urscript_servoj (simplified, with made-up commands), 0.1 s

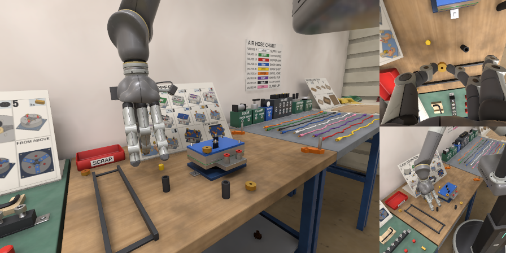R joints -69 53 16 104 -33 32 -121, 124 519 104, -3 -1 -100, -83 -56 3, 19, tips 0 -24 176, 30 104 173, 0 18 178, -30 95 176. Torso joints 990. Base. Camera -268 293 241, 95 24 -22, 23 -97 -6
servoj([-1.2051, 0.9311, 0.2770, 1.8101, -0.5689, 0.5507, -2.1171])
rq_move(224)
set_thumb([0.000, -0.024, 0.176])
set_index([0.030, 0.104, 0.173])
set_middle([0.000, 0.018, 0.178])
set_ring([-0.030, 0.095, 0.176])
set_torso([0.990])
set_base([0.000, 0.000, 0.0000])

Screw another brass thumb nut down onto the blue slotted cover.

servoj([-1.1170, 0.8653, 0.2692, 1.9412, -0.5920, 0.4911, -2.1464])
rq_move(248)
set_thumb([0.000, -0.016, 0.173])
set_index([0.030, 0.108, 0.170])
set_middle([0.000, 0.007, 0.174])
set_base([0.000, 0.000, 0.0003])
